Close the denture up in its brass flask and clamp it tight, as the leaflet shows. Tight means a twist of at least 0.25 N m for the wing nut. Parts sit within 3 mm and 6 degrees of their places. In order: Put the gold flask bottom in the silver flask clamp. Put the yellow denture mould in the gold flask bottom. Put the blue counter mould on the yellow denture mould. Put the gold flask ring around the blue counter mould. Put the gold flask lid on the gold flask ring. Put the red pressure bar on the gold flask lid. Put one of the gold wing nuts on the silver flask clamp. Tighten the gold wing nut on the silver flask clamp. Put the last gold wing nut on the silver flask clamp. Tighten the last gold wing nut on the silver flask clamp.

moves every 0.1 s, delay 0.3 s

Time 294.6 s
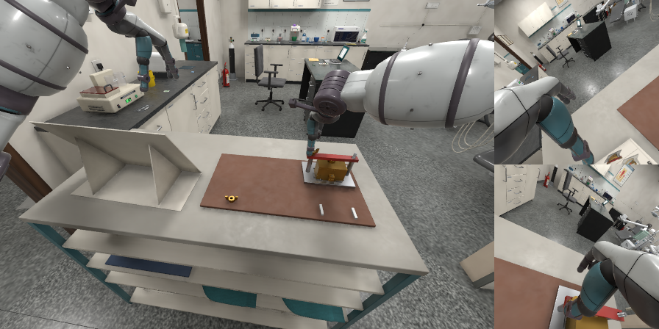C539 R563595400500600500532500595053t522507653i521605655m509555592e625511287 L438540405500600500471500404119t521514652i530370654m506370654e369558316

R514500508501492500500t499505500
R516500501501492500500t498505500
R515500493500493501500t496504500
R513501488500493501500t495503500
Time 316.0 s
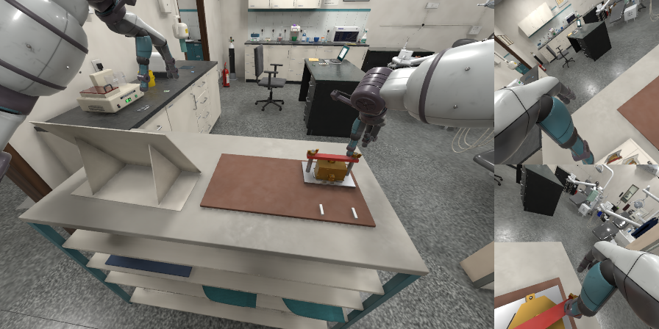C539 R605594393500600499581500559049t521511653i522606655m509554592e634509278 L438540405500600500471500404119t521514652i530370654m506370654e369558316

R518501498501493500500
R514501492500493500500t499504500
R509501486500492500500t495504500
R502501483501492500500t495502500e514498483
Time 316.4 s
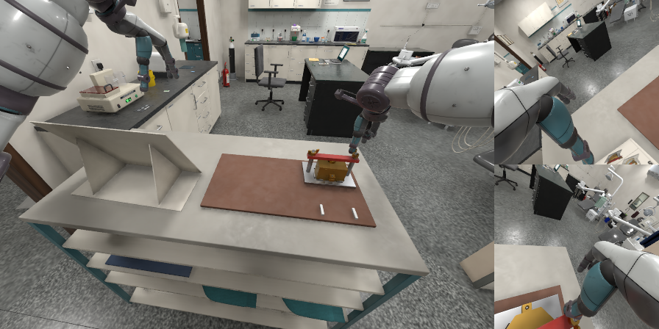C539 R610594397500600500574500567052t525508653i522606655m509554592e637510276 L438540405500600500471500404119t521514652i530370654m506370654e369558316

R494501482501492500500t494498500e511496485
R487501484500492500500t494495500e508496488
R482501489499492500500t496492500
R478500497500492500500t499492499
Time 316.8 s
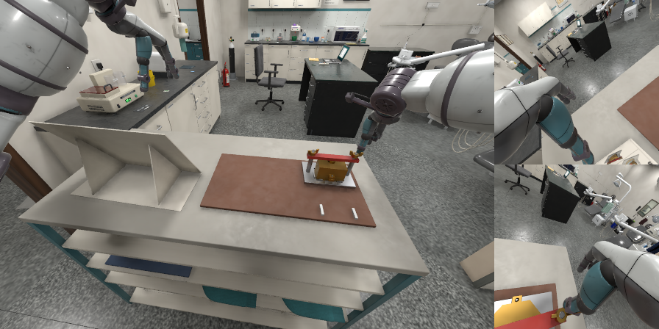C539 R612594392500600500567500574042t524517653i522606655m509554592e642510269 L438540405500600500471500404119t521514652i530370654m506370654e369558316

R479500506500493500500t501493499
R482500513500493500500t503494500
R487500518500493501500t504497500
R494500520500493501500t506499500e491502512
